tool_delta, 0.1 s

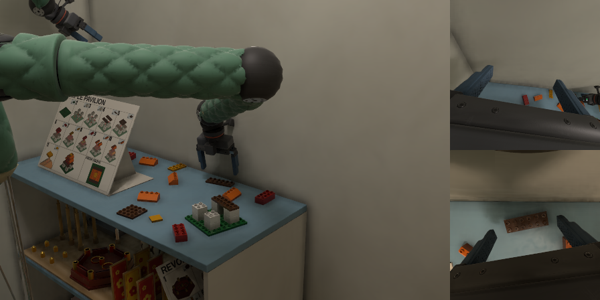R -24 587 1537, 11 97 21, 88 0 -47, 110. L -499 203 1882, 65 64 42, 65 -18 -74, 110. Base. Camera 643, 0 32 95, 100 1 0

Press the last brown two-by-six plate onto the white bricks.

R498500510500500500500 L500500501
